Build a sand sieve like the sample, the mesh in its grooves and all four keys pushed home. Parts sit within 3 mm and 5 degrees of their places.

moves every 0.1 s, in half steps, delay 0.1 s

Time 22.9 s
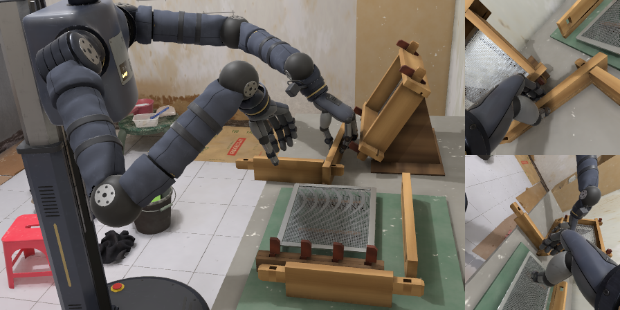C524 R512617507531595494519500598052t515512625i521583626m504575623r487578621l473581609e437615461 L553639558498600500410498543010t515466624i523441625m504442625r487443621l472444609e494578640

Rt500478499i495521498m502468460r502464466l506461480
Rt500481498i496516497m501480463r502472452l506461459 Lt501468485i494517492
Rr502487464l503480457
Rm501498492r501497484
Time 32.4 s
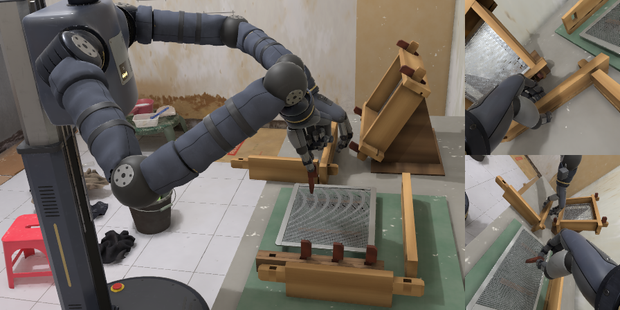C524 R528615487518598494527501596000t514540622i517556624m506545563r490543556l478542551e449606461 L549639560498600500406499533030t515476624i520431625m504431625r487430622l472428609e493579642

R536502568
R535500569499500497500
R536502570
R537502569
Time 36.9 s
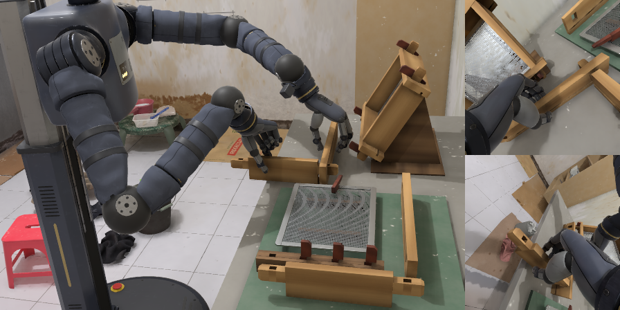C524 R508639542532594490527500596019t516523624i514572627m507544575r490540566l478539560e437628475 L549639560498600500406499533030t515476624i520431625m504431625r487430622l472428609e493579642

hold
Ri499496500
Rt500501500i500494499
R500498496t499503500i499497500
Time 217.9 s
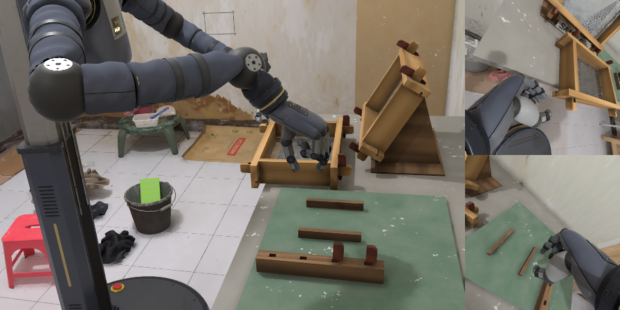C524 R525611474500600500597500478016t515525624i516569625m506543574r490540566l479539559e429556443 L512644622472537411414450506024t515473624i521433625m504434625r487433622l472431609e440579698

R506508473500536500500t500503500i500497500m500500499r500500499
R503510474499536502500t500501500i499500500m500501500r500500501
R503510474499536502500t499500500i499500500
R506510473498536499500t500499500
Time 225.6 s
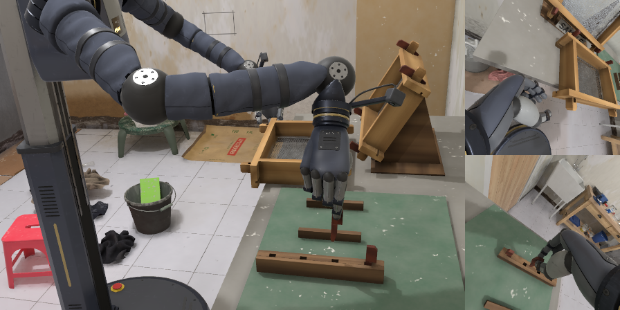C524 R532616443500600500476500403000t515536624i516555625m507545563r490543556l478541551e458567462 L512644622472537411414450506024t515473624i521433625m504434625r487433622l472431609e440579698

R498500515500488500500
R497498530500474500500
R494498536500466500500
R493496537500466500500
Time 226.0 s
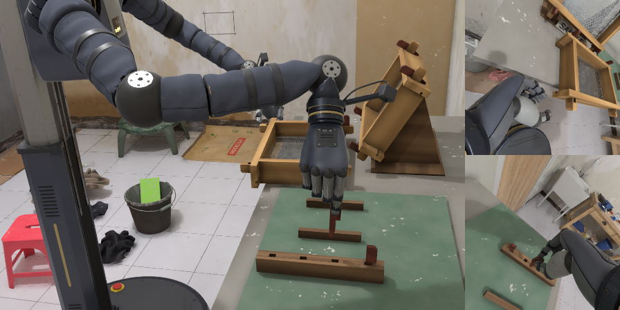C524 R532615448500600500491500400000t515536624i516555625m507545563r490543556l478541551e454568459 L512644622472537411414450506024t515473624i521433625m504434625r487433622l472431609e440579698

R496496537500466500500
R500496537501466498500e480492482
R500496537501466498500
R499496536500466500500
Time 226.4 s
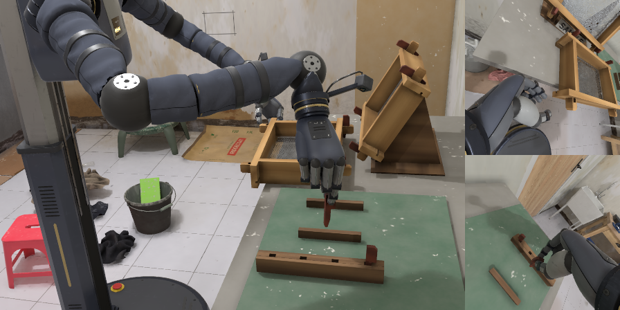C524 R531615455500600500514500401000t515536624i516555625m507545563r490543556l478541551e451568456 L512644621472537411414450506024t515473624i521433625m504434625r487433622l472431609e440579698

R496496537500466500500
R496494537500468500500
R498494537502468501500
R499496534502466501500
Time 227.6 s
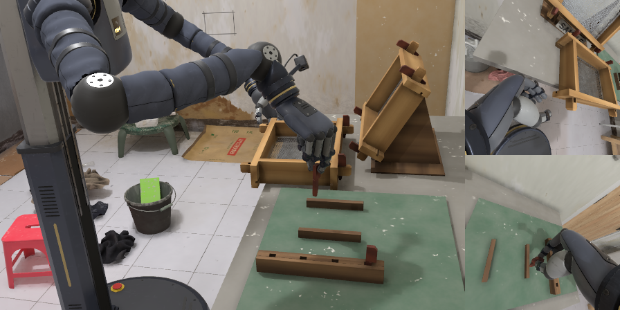C524 R529612479501600500578499438000t515536624i516555625m507545563r490543556l478541551e441565450 L512644622472537411414450506024t515473624i521433625m504434625r487433622l472431609e440579698

R497496535500468500500e493486492
R497496535500468500500
R497496535500466500500
R499496536501466498500
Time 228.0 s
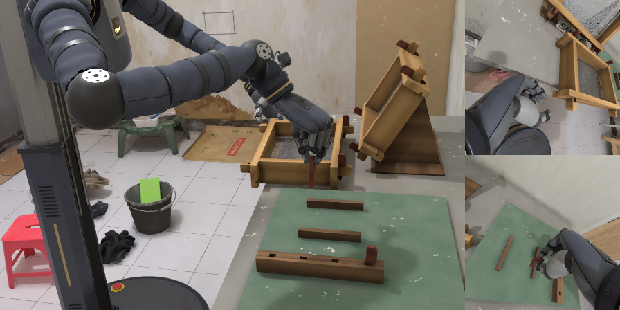C524 R528611486501600500591499459000t515536624i516555625m507545563r490543556l478541551e440563448 L512644622472537411414450506024t515473624i521433625m504434625r487433622l472431609e440579698

R498496540503466499500
R500496546502468501500
R500498553500468500500
R501502560501466498500
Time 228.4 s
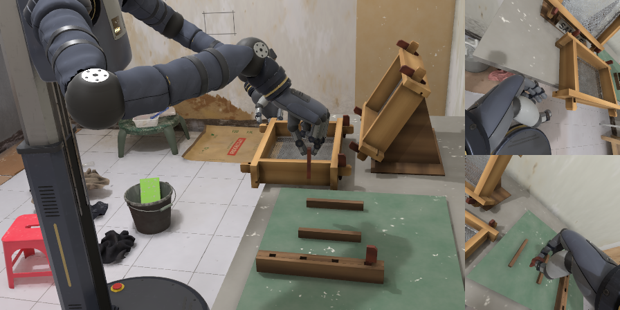C524 R528610495501600501599500483000t515536624i516555625m507545563r490543556l478541551e440563448 L512644621472537411414450506024t515473624i521433625m504434625r487433622l472431609e440579698

R498502561503466499500
R498500558502468501500
R498502558502466501500
R501504560503466499500
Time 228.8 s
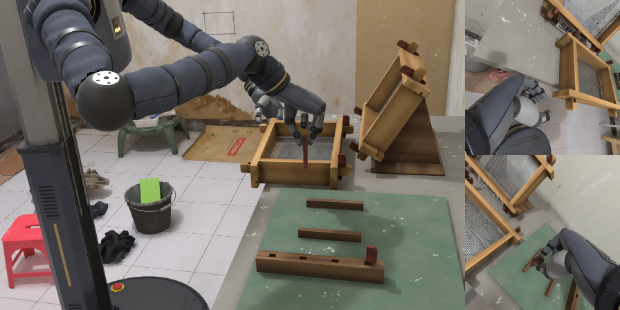C524 R527611509500600502600500508000t515536624i516555625m507545563r490543556l478541551e443565450 L512644621472537411414450506024t515473624i521433625m504434625r487433622l472431609e440579698

R501502560503468499500
R498498561502468501500
R498498561502466501500
R498498561503466499500e527500517
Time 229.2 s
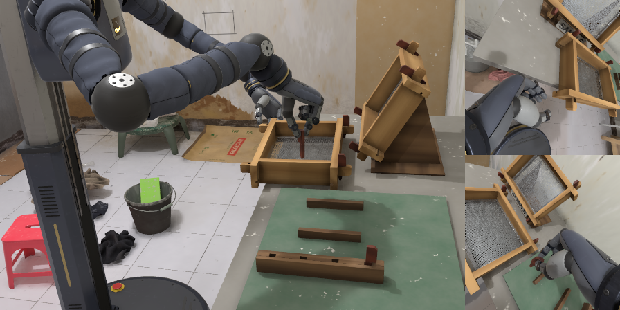C524 R527611522499600503594500533000t515536624i516555625m507545563r490543556l478541551e448567454 L512644622472537411414450506024t515473624i521433625m504434625r487433622l472431609e440579698

R499500559503466499500
R499502556500466500500
R497502560500468500500
R497500563503468499500
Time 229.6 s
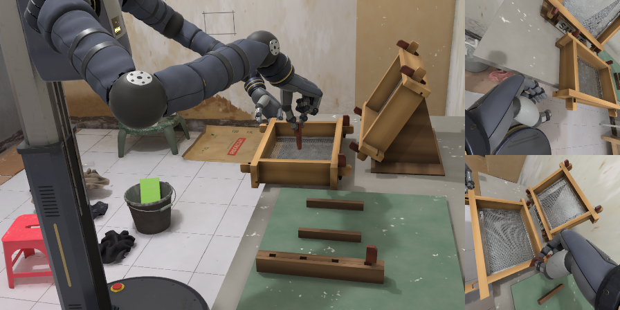C524 R527611534499600503583499556000t515536624i516555625m507545563r490543556l478541551e454567459 L512644622472537411414450506024t515473624i521433625m504434625r487433622l472431609e440579698

R500500562503466499500
R503500561502466501500
R503498561502466501500
R502498563503468499500
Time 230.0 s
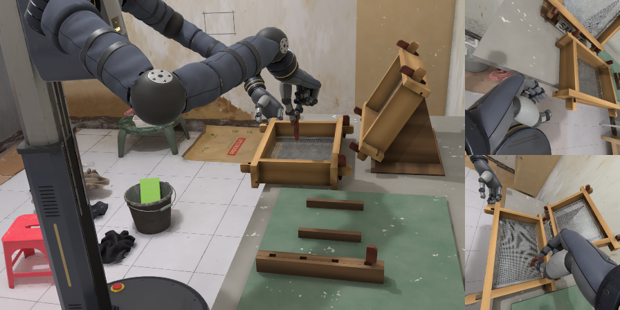C524 R527611550497600504564498577000t515536624i516555625m507545563r490543556l478541551e463569468 L512644621472537411414450506024t515473624i521433625m504434625r487433622l472431609e440579698

R501498564503468499500t502507498
R501500564500466500500
R497500563500466500500
R497498560503468499500
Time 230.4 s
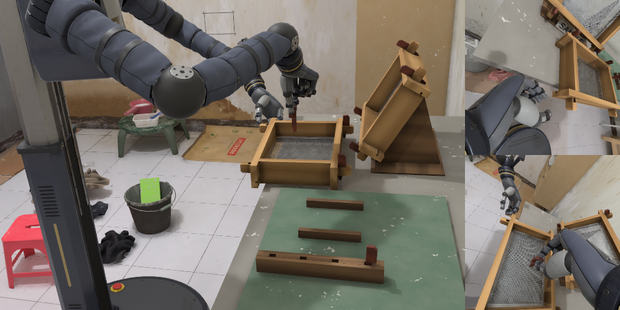C524 R527611562496600504545498589000t516536624i516555625m507545563r490543556l478541551e469570475 L512644621472537411414450506024t515473624i521433625m504434625r487433622l472431609e440579698

R498500558503468499500
R498502558500470500500
R488504562500480500500e527498547
R478506568500490500500
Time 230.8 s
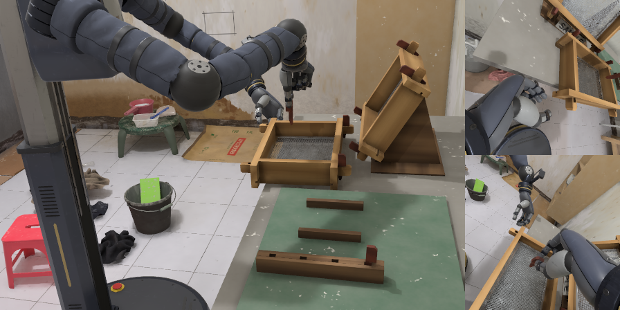C524 R526611575495600504524497597000t516536624i516555625m507545563r490543556l478541551e475571486 L512644621472537411414450506024t515473624i521433625m504434625r487433622l472431609e440579698

R471508573
R469510577
R469510577
R469510572
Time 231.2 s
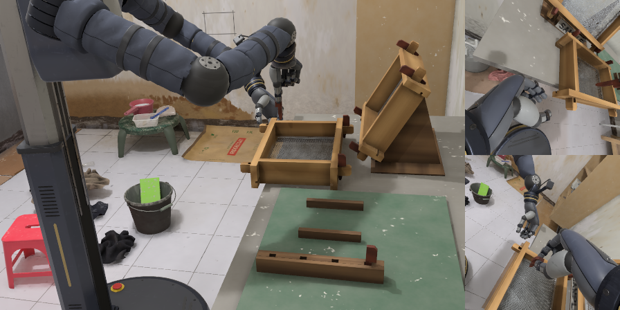C524 R520613591495600504521497598000t516536624i516555625m507545563r490543556l478541551e479572496 L512644622472537411414450506024t515473624i521433625m504434625r487433622l472431609e440579698

R464516565
R464520553
R476514530
R491506509
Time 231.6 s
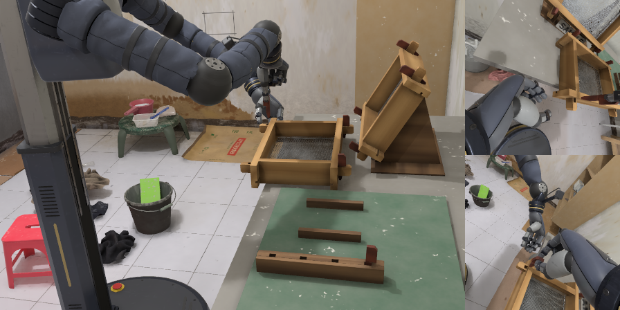C524 R512617604495600504521497598000t516536624i516555625m507545563r490543556l478541551e480575505 L512644622472537411414450506024t515473624i521433625m504434625r487433622l472431609e440579698

hold
hold
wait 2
R500502500
R501504498
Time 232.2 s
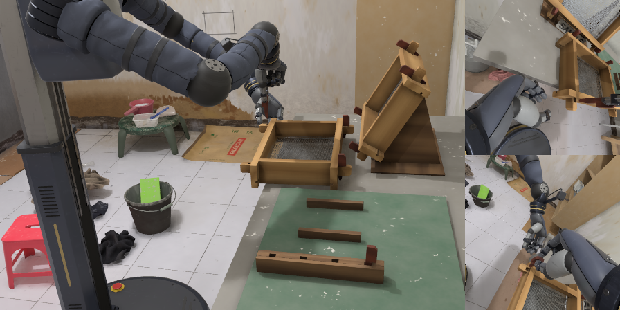C524 R512617604495600504522497598000t516536624i516555625m507545563r490543556l478541551e480576506 L512644622472537411414450506024t515473624i521433625m504434625r487433622l472431609e440579698

R500506496
R500508496
R499508497
R499508497t500506498i501492497
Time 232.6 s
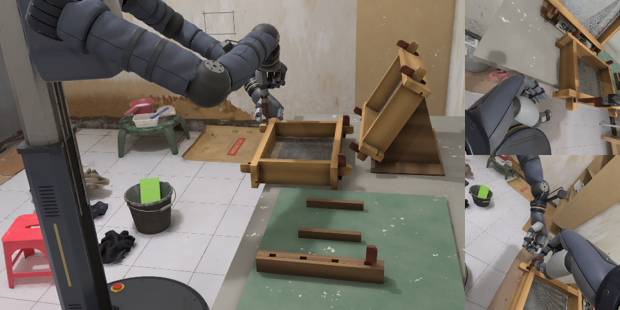C524 R512619603495600504522497598000t516536624i516555625m507545563r490543556l478541551e479577505 L512644622472537411414450506024t515473624i521433625m504434625r487433622l472431609e440579698

R500508496
R500508496
hold
hold
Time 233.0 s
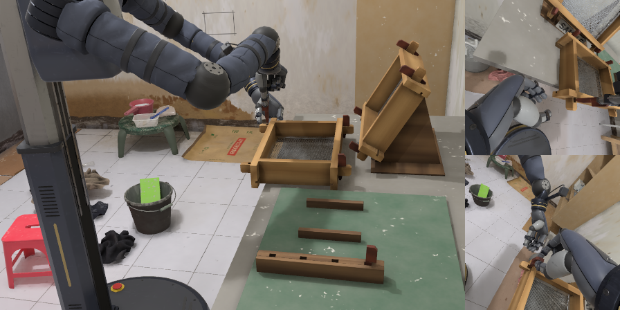C524 R512620603495600504522497598000t515536624i516554625m507545563r490543556l478541551e479577505 L512644622472537411414450506024t515473624i521433625m504434625r487433622l472431609e440579698

R500500500
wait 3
R501502498
R501504498
R499504497
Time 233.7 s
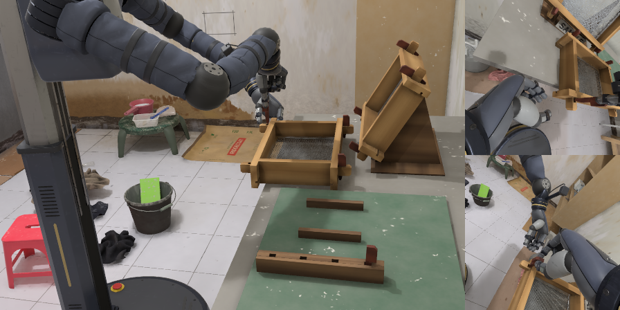C524 R512621602495600504522497598000t515536624i516554625m507545563r490543556l478541551e479578505 L512644622472537411414450506024t515473624i521433625m504434625r487433622l472431609e440579698

R498502499
hold
hold
R500504500
R500506500
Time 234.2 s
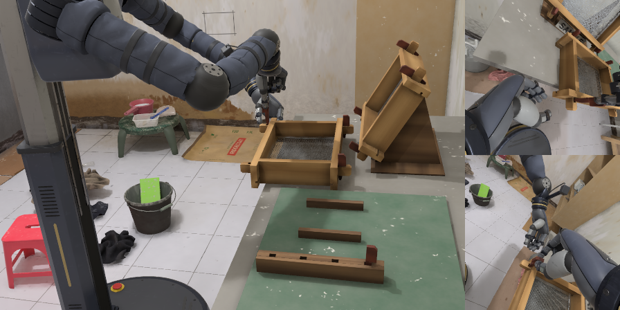C524 R512622602495600504522497598000t515536624i516554625m507545563r490543556l478541551e478578505 L512644622472537411414450506024t515473624i521433625m504434625r487433622l472431609e440579698

hold
hold
R500500500
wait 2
R500502500
R500504500
R500506500
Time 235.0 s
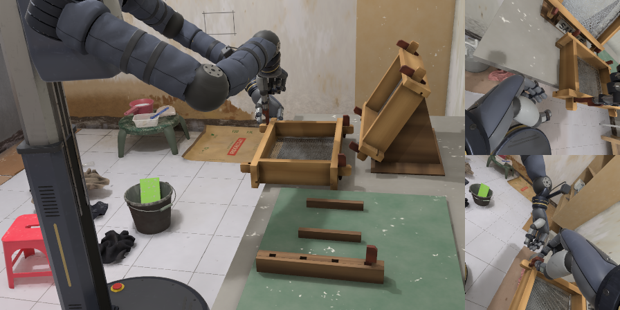C524 R512622602495600504522497598000t515536624i516554625m507545563r490543556l478541551e478578505 L512644622472537411414450506024t515473624i521433625m504434625r487433622l472431609e440579698

R499506502
R499508502
R500508500
R501506498
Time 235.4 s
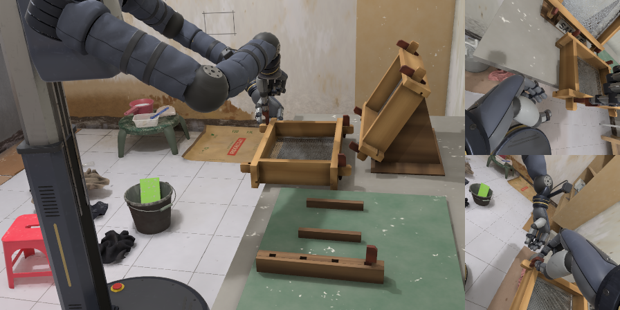C524 R512624603495600504522497598000t515536624i516554625m507545563r490543556l478541551e478579505 L512644622472537411414450506024t515473624i521433625m504434625r487433622l472431609e440579698

R500504500
hold
hold
hold
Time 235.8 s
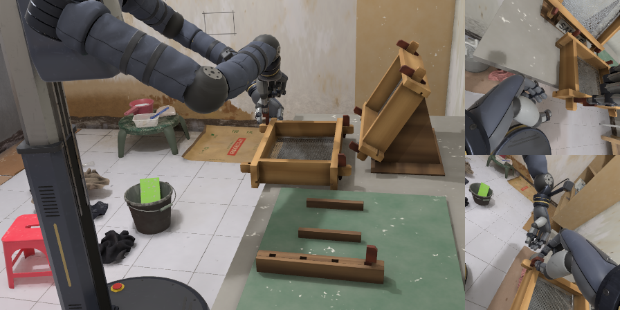C524 R512625603495600504522497598000t515536624i516554625m507545563r490543556l478541551e478579505 L512644622472537411414450506024t515473624i521433625m504434625r487433622l472431609e440579698

R499506497
R499510497e499498497
R501512498
R500510500
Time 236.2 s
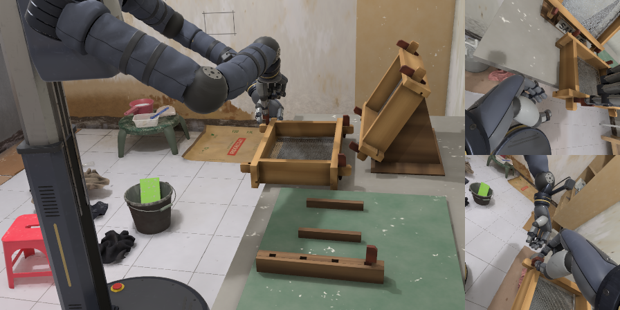C524 R512626602495600504522497598000t515536624i516554625m507545563r490543556l478541551e477579505 L512644622472537411414450506024t515473624i521433625m504434625r487433622l472431609e440579698

R497512501
R500510500
R500510500
R500510500
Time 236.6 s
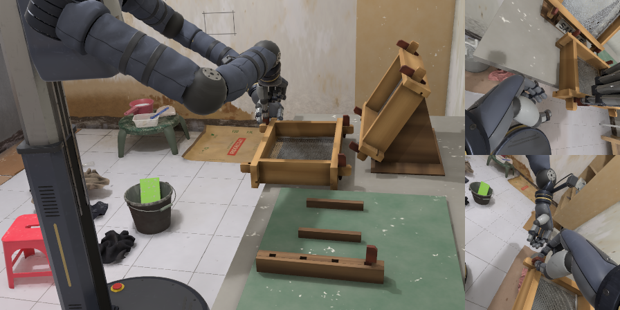C524 R512629603495600504522497598000t515536624i516554625m507545563r490543556l478541551e477580505 L512644622472537411414450506024t515473624i521433625m504434625r487433622l472431609e440579698

R500512500
R500510500
R498506499
hold
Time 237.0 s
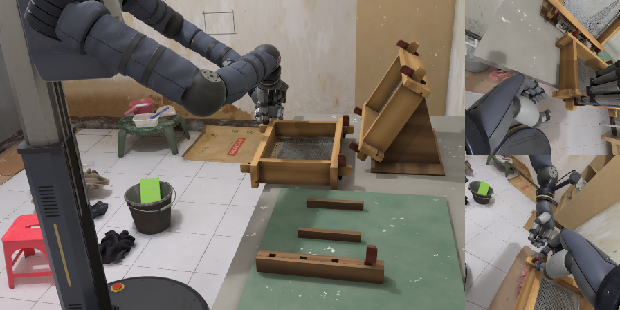C524 R512631603495600504522497598000t515536624i516554625m507545563r490543556l478541551e476581506 L512644622472537411414450506024t515473624i521433625m504434625r487433622l472431609e440579698

hold
Rt502507499i501493498
hold
R501504498
R501506498 L500500500
hold
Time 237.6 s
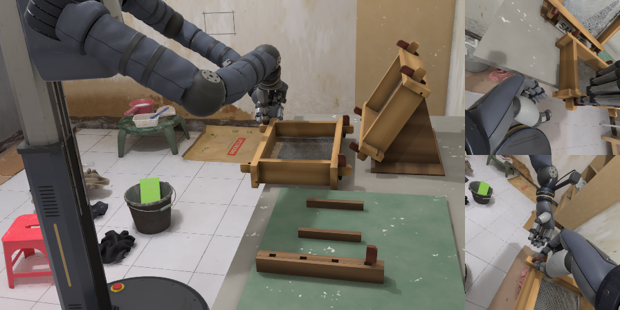C524 R512631602495600504522497598000t516536624i516555625m507545563r490543556l478541551e476581506 L512644622472537411414450506024t515473624i521433625m504434625r487433622l472431609e440579698

hold
hold
R500496500
R500494500
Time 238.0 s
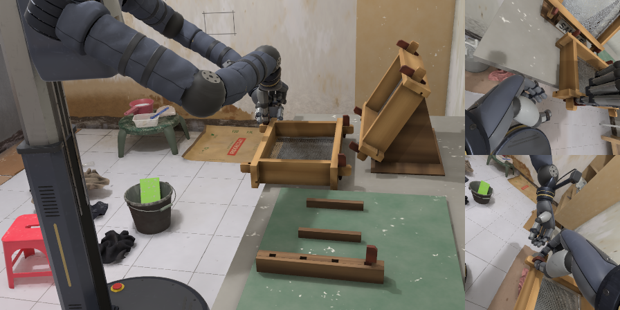C524 R512632602495600504522497598000t516536624i516555625m507545563r490543556l478541551e476581506 L512644622472537411414450506024t515473624i521433625m504434625r487433622l472431609e440579698

R500494500
Rt500507497i501493497
hold
hold
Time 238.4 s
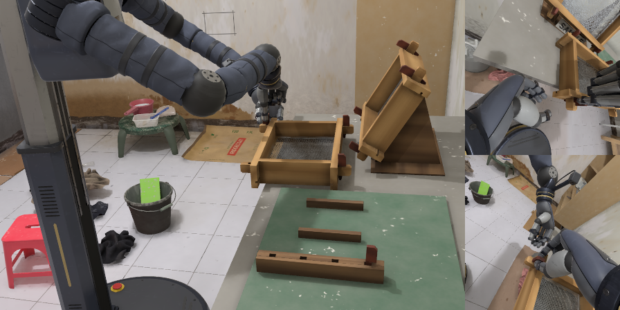C524 R512631602495600504522497598000t516536624i516554625m507545563r490543556l478541551e476581506 L512644622472537411414450506024t515473624i521433625m504434625r487433622l472431609e440579698

R500502500t500509497i501492497
R500504500t500512496i502489495
R500506500t500513496i502488495
R500506500
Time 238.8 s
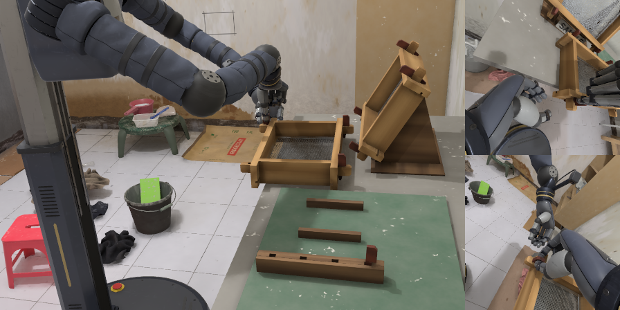C524 R512631602495600504522497598000t516536624i516554624m507545563r490543556l478541551e476581506 L512644622472537411414450506024t515473624i521433625m504434625r487433622l472431609e440579698

Rt501513496
hold
R500502500
hold
Rt501510497i502491497
Rt500503499i500497499
Rt500499500i500501500
Rt500498500i500502500
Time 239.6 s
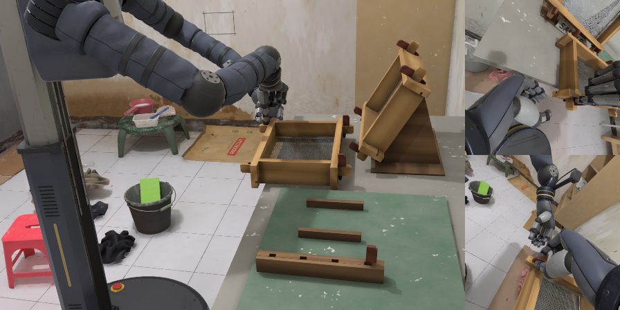C524 R512632602495600504522497598000t516536624i516555625m507545563r490543556l478541551e476582506 L512644622472537411414450506024t515473624i521433625m504434625r487433622l472431609e440579698

Rt500497500i500503500
Rt500496500i499504500
Rt500494500i499508500m500498503r500499502l500499501
Ri499508500m500497505r500498506l501498505
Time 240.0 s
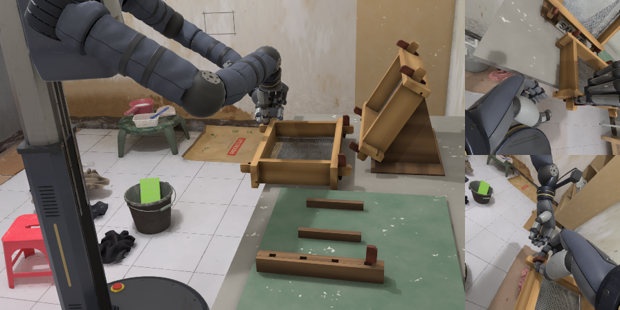C524 R512632602495600504522497598005t515532624i516559625m507545563r490543556l478541551e476582506 L512644622472537411414450506024t515473624i521433625m504434625r487433622l472431609e440579698

Rm500499507r500499504l501499504
hold
Ri500501501m500500504r500500502l500500502
Rm499500502
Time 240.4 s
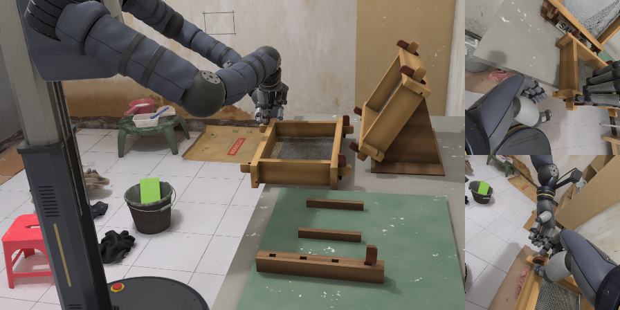C524 R512632602495600504522497598011t515528624i515566625m507543571r490541561l478540556e476582506 L512644622472537411414450506024t515473624i521433625m504434625r487433622l472431609e440579698

Rt500499500m499500502r500500502
Rm500500502r500500502l500500502
Rm500501502r500500502
R500494500r500500502 L498500499
R500460500m500501501l501500501 L492500498
R501428494r500499501 L483502498
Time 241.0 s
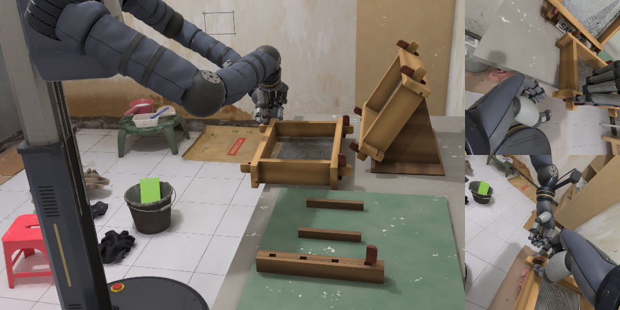C524 R512629603495600504522497598012t515527624i515566626m506543574r490541565l478540559e477580506 L511644621472537411414450506024t515473624i521433625m504434625r487433622l472431609e439579698

R503436465r500499501 L479502497
R505464434 L479502497
R507480417498500499500 L479500497
R507486413e482482429 L478500495
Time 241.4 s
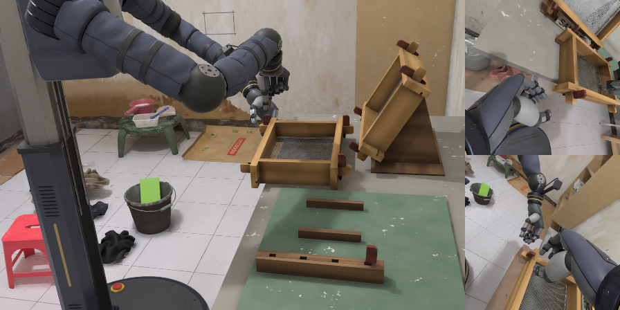C524 R513619593496600504522497598013t515527624i516566626m506544574r490540566l479539559e477577499 L507645621472537411414450506024t515473624i521433625m504434625r487433622l472431609e437579700

R506488414498502499500 L478500495e495490509
R506488419 L475502495
R504490418 L479502497
R504492415 L477502496
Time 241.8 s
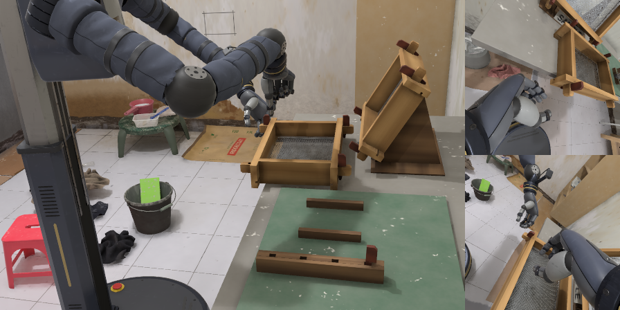C524 R515616575497600503523498597013t515527624i516566626m506544574r490540566l479539559e473573484 L502645620472537411414450506024t515473624i521433625m504434625r487433622l472431609e435577701

R505490412498502499500 L478502495
R508488411 L480502496
R507486413 L480502496
R508484415498500499500 L479502497
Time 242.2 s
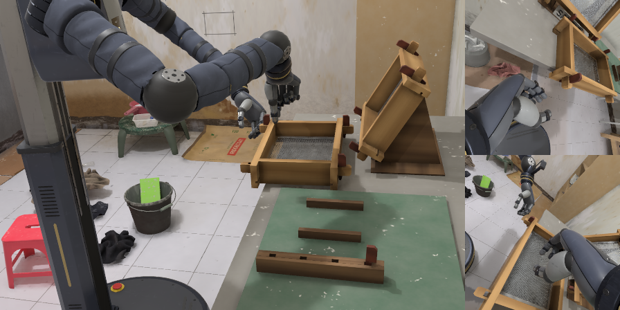C524 R517614556498600503524498597013t515527624i516566626m506544574r490540566l479539559e465571471 L498645619472537411414450506024t515473624i521433625m504434625r487433622l472431609e433576703

R506486414 L479502497
R505490412498502499500 L481502497
R506492410e463476459 L482502492
R505492413498502499500 L483500489
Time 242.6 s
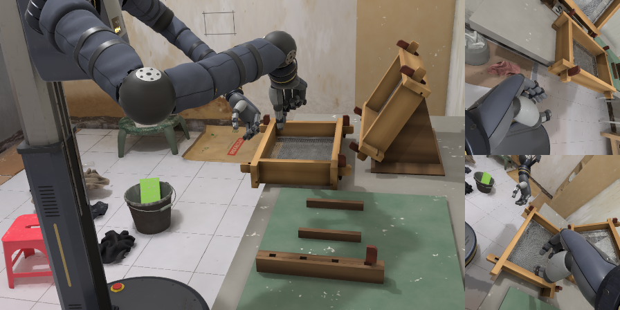C524 R519611534499600502525499597013t515527624i516566626m506544574r490540566l479539559e456565459 L493646618472537411414450506024t515473624i521433625m504434625r487433622l472431609e431575704

R504492427498512499500 L488500484
R502494442499522502500 L494500483
R502498455499528502500 L495500479
R505502462500532500500 L494500478
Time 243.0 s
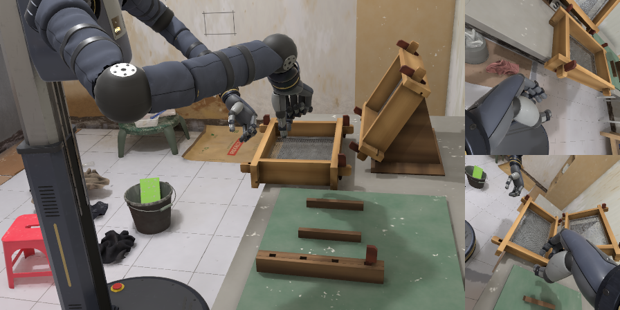C524 R519610522499600501535499594013t515527624i516566626m506544574r490540566l479539559e450563454 L491646615472537411414450506024t515473624i521433625m504434625r487433622l472431609e431575704

R505502462500534500500 L490502476
R507502458500534500500 L492502477
R506502460500534500500 L494502478
R505500462500534500500 L494500478
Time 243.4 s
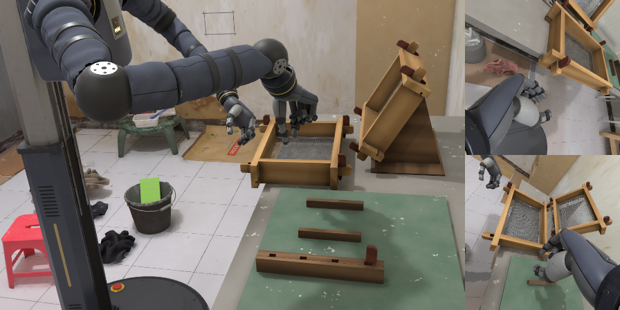C524 R521611513499600502557499582013t515527624i516566626m506544574r490540566l479539559e444561449 L489646610472537411414450506024t515473624i521433625m504434625r487433622l472431609e433576703

R503500461500532500500 L495498479
R503500461498532499500 L495500479
R505500462498534499500 L497502480
R504500463500534500500 L497502480
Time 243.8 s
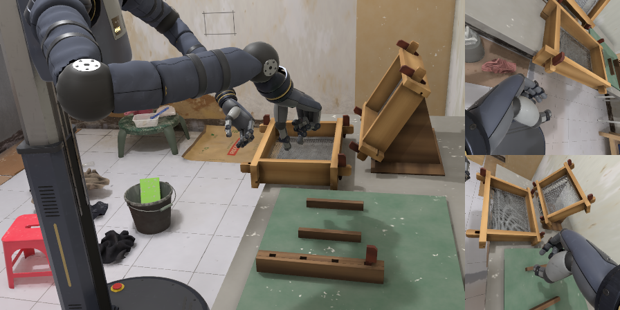C524 R522611505500600501576499565013t515527624i516566626m506544574r490540566l479540559e438558446 L489646605472537411414450506024t515473624i521433625m504434625r487433622l472431609e435576702

R504500463500534500500 L496500482
R505500462500534500500 L493500480e519496495
R505500462500534500500 L493500480e522494494
R507500463500532500500 L495502481e522496494
